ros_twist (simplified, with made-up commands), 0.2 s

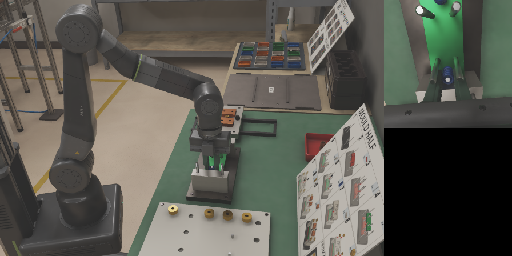R 475 -88 51, 0 0 -100, 94 -34 1, 18. Camera 349 -964 742, 7 85 -53, 99 -13 -7

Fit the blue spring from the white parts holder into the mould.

twist: {linear: {x: 0.000, y: 0.000, z: 0.000}, angular: {x: -0.01, y: 0.00, z: 0.00}}
gripper: {position: 0.032}
